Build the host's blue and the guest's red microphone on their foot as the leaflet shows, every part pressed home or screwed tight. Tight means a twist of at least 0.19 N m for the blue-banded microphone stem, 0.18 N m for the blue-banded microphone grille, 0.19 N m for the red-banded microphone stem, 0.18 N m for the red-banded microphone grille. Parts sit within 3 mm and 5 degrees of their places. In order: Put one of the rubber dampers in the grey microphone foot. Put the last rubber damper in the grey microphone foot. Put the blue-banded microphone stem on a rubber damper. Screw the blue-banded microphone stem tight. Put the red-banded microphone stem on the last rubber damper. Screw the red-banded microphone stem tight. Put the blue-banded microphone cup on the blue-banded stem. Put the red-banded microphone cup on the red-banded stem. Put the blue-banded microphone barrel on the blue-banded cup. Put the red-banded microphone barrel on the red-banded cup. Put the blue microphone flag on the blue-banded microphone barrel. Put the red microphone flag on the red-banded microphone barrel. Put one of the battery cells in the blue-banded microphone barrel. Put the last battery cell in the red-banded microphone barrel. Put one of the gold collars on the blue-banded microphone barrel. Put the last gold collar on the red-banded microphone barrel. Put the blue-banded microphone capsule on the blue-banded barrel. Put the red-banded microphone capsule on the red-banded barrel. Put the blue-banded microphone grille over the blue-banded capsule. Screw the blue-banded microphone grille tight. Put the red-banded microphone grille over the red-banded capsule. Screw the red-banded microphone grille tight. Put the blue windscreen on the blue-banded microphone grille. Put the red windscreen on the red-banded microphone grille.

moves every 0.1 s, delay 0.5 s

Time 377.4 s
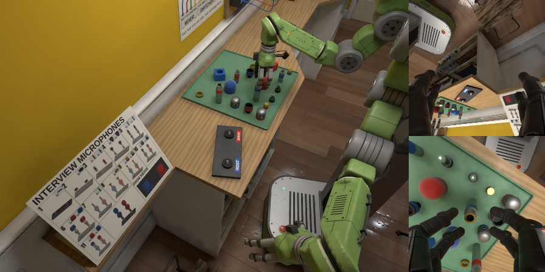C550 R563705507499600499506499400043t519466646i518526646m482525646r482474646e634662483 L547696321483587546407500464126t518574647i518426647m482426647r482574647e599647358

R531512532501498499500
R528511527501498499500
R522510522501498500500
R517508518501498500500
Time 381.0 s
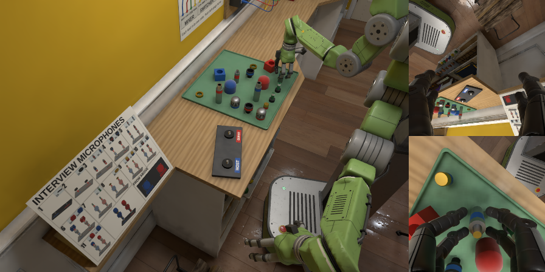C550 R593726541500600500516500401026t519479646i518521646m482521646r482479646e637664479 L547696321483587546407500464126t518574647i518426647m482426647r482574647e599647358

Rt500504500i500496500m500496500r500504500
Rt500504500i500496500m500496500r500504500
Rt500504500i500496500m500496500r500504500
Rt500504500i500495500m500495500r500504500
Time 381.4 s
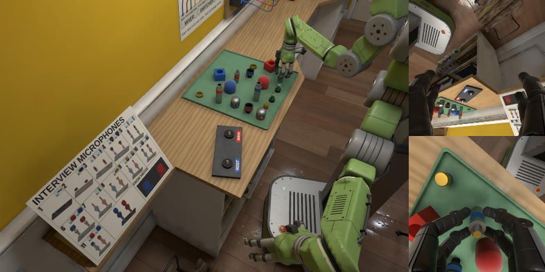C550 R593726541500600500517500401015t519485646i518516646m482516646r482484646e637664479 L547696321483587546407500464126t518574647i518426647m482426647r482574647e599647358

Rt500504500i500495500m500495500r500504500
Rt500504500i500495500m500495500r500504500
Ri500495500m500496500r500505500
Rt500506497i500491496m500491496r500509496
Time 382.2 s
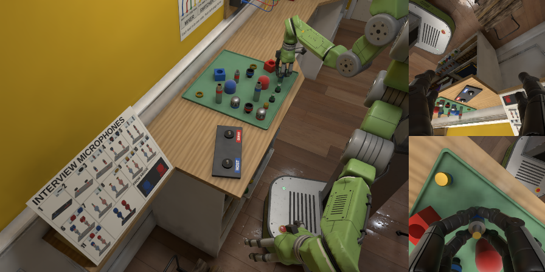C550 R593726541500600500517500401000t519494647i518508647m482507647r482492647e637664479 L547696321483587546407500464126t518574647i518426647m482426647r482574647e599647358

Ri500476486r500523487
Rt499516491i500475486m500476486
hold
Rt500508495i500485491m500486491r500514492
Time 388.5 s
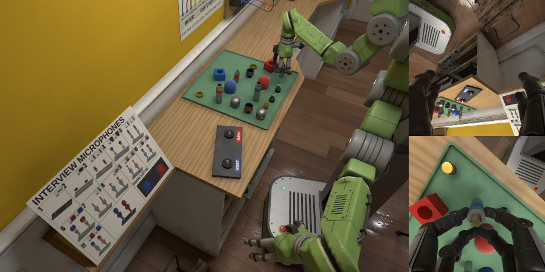C550 R588716540500600500521500402018t519483646i518517646m482506646r482497646e636663481 L547696321483587546407500464126t518574647i518426647m482426647r482574647e599647358

R485494466499481500500
R486495466499481500500
R486495466500481500500e509494499
R486496466500481500500
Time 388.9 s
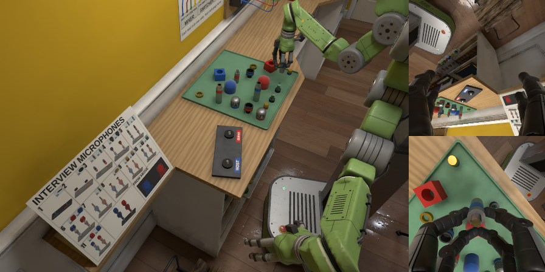C550 R585707533500600501539501408018t519483646i518517646m482506646r482497646e638660479 L547696321483587546407500464126t518574647i518426647m482426647r482574647e599647358

R486498466499481500500
R485498467499481501500
R485498467499481501500
R485498467499481501500
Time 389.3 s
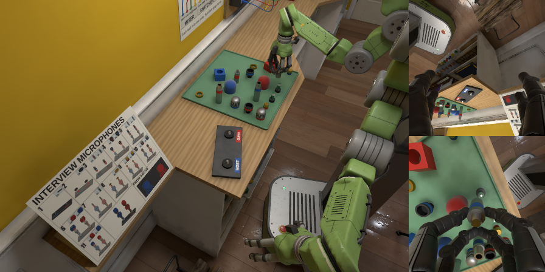C550 R578704518500600501563501423018t519483646i518517646m482506646r482497646e642658478 L547696321483587546407501464126t518574647i518426647m482426647r482574647e599647358

R485499467499481500500
R485499468499481500500
R485499468499481500500
R486499468499481501500
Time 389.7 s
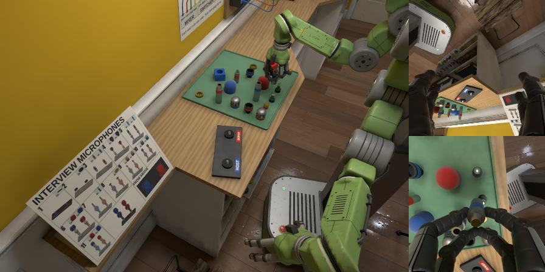C550 R572704503500600501583501444018t519483646i518517646m482506646r482497646e643658481 L547696321483587546407500464126t518574647i518426647m482426647r482574647e599646358

R486500469499481501500
R485500469499481500500
R485499469499481500500
R486499469499481501500
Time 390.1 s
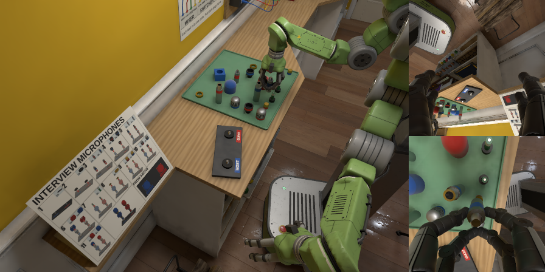C550 R565703489500600501595500470018t519483646i518517646m482506646r482497646e640657483 L547696321483587546407500464126t518574647i518426647m482426647r482574647e599646358

R486500469499481501500
R486500469499481500500
R486500470499481500500
R486499471499481501500
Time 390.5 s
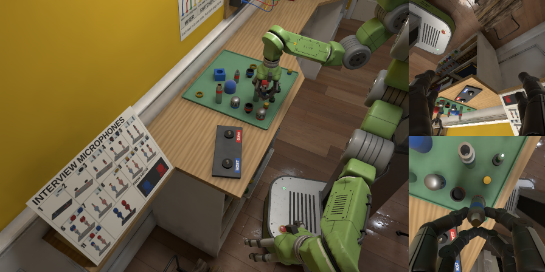C550 R558703475500600501600500498018t519483646i518517646m482506646r482497646e633657483 L547696321483587546407500464126t518574647i518426647m482426647r482574647e599646358

R486500471499481501500
R486500470499481501500
R485499470500481501500
R485499471500481500500
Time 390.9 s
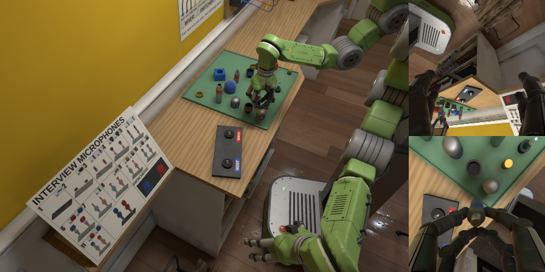C550 R552704461500600501596500527018t519483646i518517646m482506646r482497646e624657481 L547696321483587546407500464126t518574647i518426647m482426647r482574647e599646358

R485499471499481500500
R485499471499481501500
R485499472499481501500
R486499472499481501500
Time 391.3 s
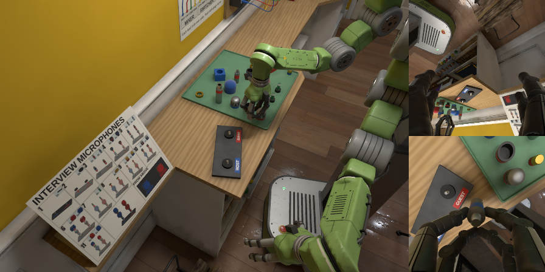C550 R545704448500600501585500553018t519483646i518517646m482506646r482497646e615655476 L547696321483587546407500464126t518574647i518426647m482426647r482574647e599646358

R485499472499481501500
R485499472500481501500
R484499472500481501500
R484500474499482501500
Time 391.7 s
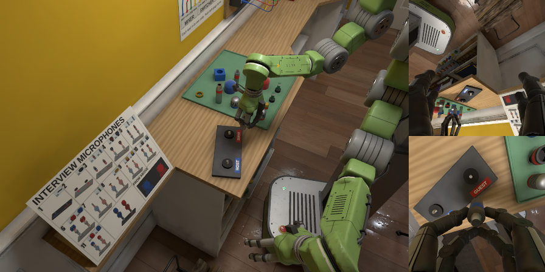C550 R538704435500600501566499575018t519483646i518517646m482506646r482497646e606652469 L547696321483587546407500464126t518574647i518426647m482426647r482574647e599646358

R486501476499483501500
R488505480499484501500
R491511485499486501500
R495514491499489501500
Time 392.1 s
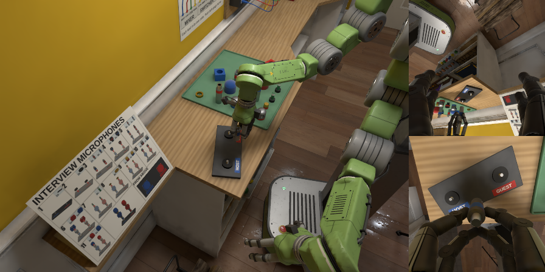C550 R531705422500600501542499591018t519483646i518517646m482506646r482497646e597648461 L547696321483587546407500464126t518574647i518426647m482426647r482574647e599646358

R498515497499492501500
R499515500499495501500
R500512501
R501508501500499500500
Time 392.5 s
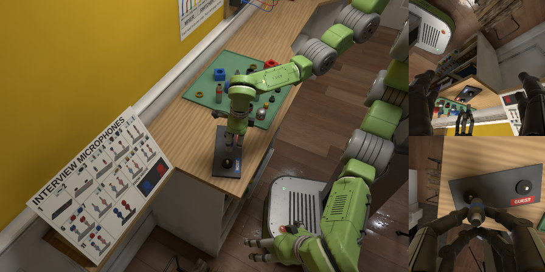C550 R525708413500600500519500598018t519483646i518517646m482506646r482497646e590644455 L547696321483587546407500464126t518574647i518426647m482426647r482574647e599646358

R501505501
R500502501
R501501501
hold
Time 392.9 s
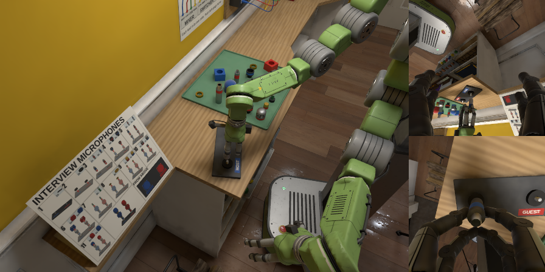C550 R524714411500600500511500599018t519483646i518517646m482506646r482497646e589644454 L547696321483587546407500464126t518574647i518426647m482426647r482574647e599646358

hold
hold
hold
hold
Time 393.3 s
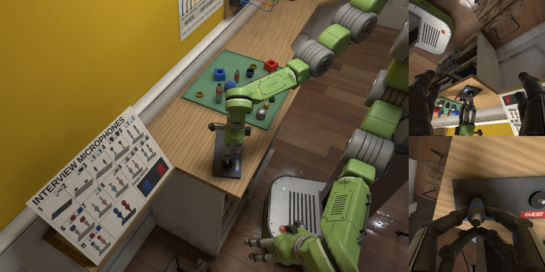C550 R524716411500600500510500599018t519483646i518517646m482506646r482497646e588644453 L547696321483587546407500464126t518574647i518426647m482426647r482574647e599646358

hold
R502498501
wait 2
R501499501i501468483
hold
R502501501
R503502500
R504503499
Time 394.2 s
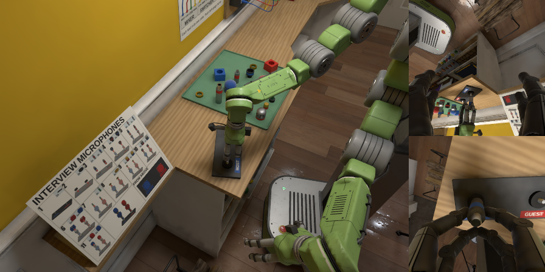C550 R524716411500600500510500599018t519483646i518517646m482506646r482497646e589644454 L547696321483587546407500464126t518574647i518426647m482426647r482574647e599646358

R503503499
R502502500
R502501500
hold
hold
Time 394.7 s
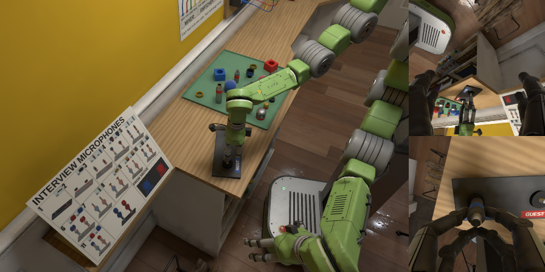C550 R525717411500600500510500599018t519483646i518517646m482506646r482497646e589645453 L547696321483587546407500464126t518574647i518426647m482426647r482574647e599646358

R501499501
hold
hold
hold
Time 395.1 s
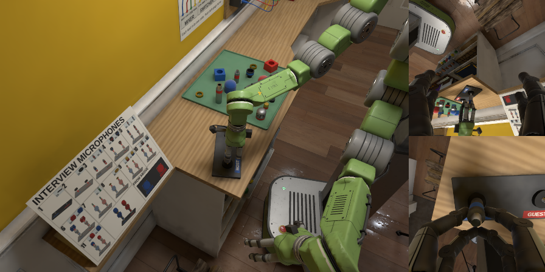C550 R525718411500600500510500599018t519483646i518517646m482506646r482497646e589645453 L547696321483587546407500464126t518574647i518426647m482426647r482574647e599646358

R502500501
R502501501
Ri501468483
R501500500i501468483
R501500501i501468483
R501501501t499521490i501468483
Ri501468483
R501500501i501468483
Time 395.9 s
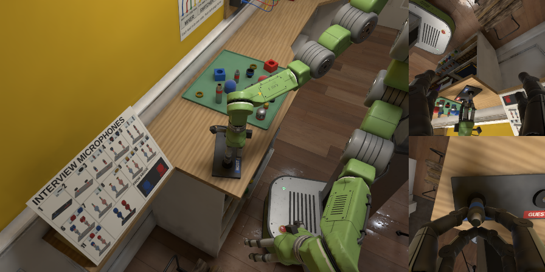C550 R525719411500600500510500599018t519483646i518517646m482506646r482497646e589645453 L547696321483587546407500464126t518574647i518426647m482426647r482574647e599646358

R502500501t500521491i501468483
R502501501
hold
R501500501
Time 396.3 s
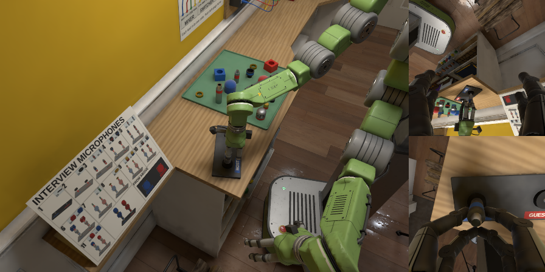C550 R525719411500600500510500599018t518483646i518517646m482506646r482497646e589645453 L547696321483587546407500464126t518574647i518426647m482426647r482574647e599646358

hold
hold
hold
hold
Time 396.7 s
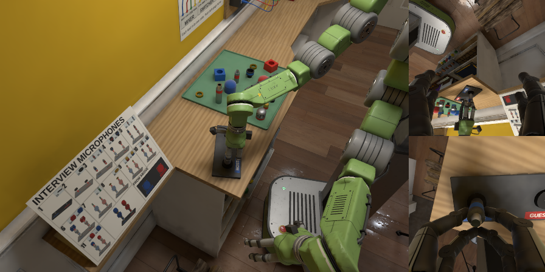C550 R525720411500600500510500599018t518483646i518517646m482506646r482497646e589645453 L547696321483587546407500464126t518574647i518426647m482426647r482574647e599646358

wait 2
R501499500500501501500
R501499499500505501500
R501500499500509500500
R501500498500514500500
R501501498500518500500
R500501497500520500500
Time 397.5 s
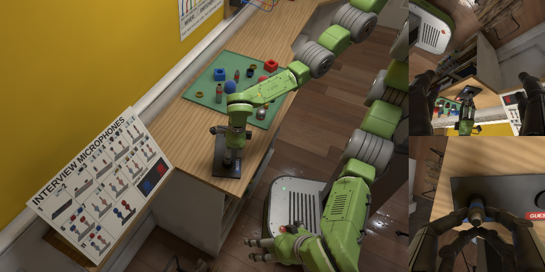C550 R525720411499600500511500599018t518483646i518517646m482506646r482497646e589645453 L547696321483587546407500464126t518574647i518426647m482426647r482574647e599646358

R500501497500520500500
R500500498500520500500
R500500498500519500500
R500500498499519500500
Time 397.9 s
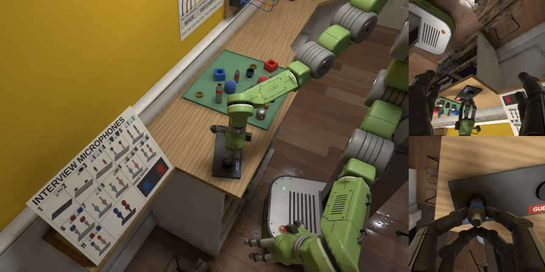C550 R525720410499600500530500595018t518483646i518517646m482506646r482497646e589645453 L547696321483587546407500464126t518574647i518426647m482426647r482574647e599646358

R500500498499520500500
R499501498500520499500
R499500498500520499500
R499500499500519500500
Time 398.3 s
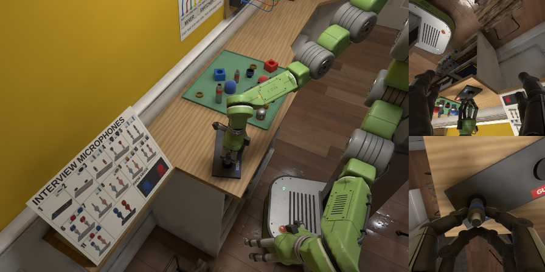C550 R524720409499600500557500582018t518483646i518517646m482506646r482497646e588645452 L547696321483587546407500464126t518574647i518426647m482426647r482574647e599646358

R499500499500519500500
R499501499500520500500
R499500499499520500500
R499500499499519500500
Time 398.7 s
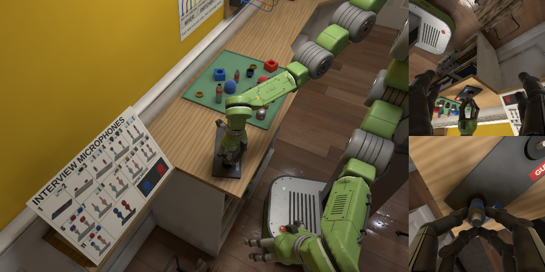C550 R524720408499600500579500562018t518483646i518517646m482506646r482497646e586644451 L547696321483587546407500464126t518574647i518426647m482426647r482574647e599646358

R498500500500519500500
R498500500500520500500
R498500500499520500500
R498500500499520500500
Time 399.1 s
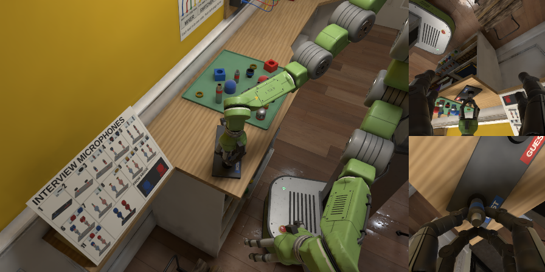C550 R523720407499600500593501536018t518483646i518517646m482506646r482497646e585643450 L547696321483587546407500464126t518574647i518426647m482426647r482574647e599646358

R499500500500518500500
R500500500500511500500
hold
hold
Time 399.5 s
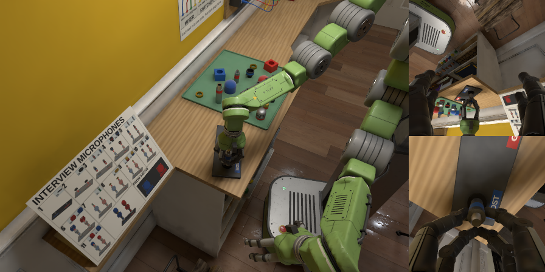C550 R522720407499600500600501507018t518483646i518517646m482506646r482497646e584642449 L547696321483587546407500464126t518574647i518426647m482426647r482574647e599646358

R501500500500500500500
R501501501500504500500
R500501501499509500500
R499500501499515500500
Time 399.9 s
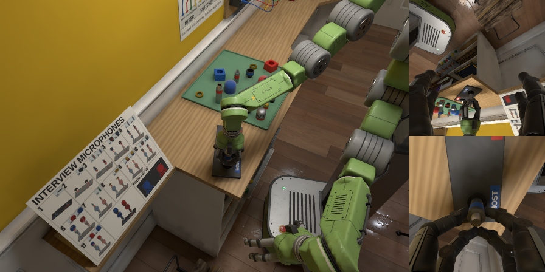C550 R521720407499600500599501490018t518483646i518517646m482506646r482497646e583642449 L547696321483587546407500464126t518574647i518426647m482426647r482574647e599646358

R499501502500518500500
R499501502500519500500
R499500502499520500500
R499500502499520500500
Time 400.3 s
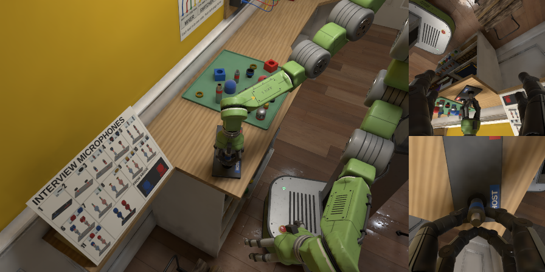C550 R521720407499600500599501483018t518483646i518517646m482506646r482497646e583642449 L547696321483587546407500464126t518574647i518426647m482426647r482574647e599646358

R499501503500520500500i499468483
R499501503500520500500i499468483
R499500503499520500500i499468483
R499500503499520500500i499468483
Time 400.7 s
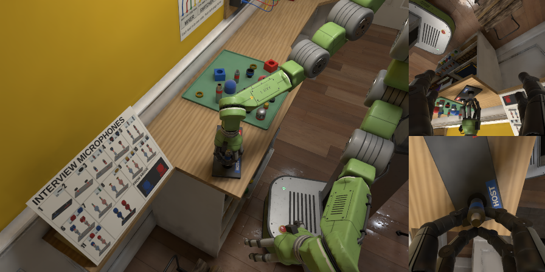C550 R519720407499600500590501456018t518483646i518517646m482506646r482497646e582641449 L547696321483587546407500464126t518574647i518426647m482426647r482574647e599646358

R499501503500519500500i498468483
R500501503500519500500i498468483
R500501503499520500500i498468483
R500500504499520500500i498468483
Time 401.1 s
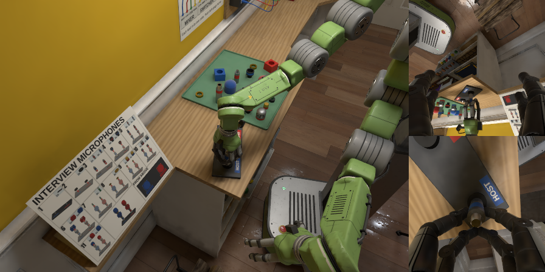C550 R518720408499600500573501431018t518483646i518517646m482506646r482497646e581641449 L547696321483587546407500464126t518574647i518426647m482426647r482574647e599646358

R500500504500520500500i498468483
R500501504500520500500i498468483
R501501504499520500500i498468483
R501501504499519500500i498468483
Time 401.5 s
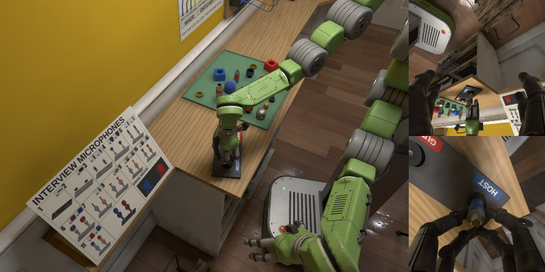C550 R517720408500600500550500413018t518483646i518517646m482506646r482497646e581641449 L547696321483587546407500464126t518574647i518426647m482426647r482574647e599646358

R501500504500519500500i498468483
R501500504500520500500i498468483
R501501504500520500500i498468483
R502501504499520500500i498468483
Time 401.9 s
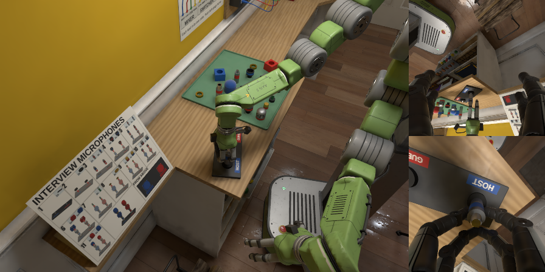C550 R517720410500600500522500402018t518483646i518517646m482506646r482497646e581641450 L547696321483587546407500464126t518574647i518426647m482426647r482574647e599646358

R502500504499520501500t501521490i498469483
R502500504500520501500i498469483
R502501504500520500500i498468483
R503501504500520500500i498468483
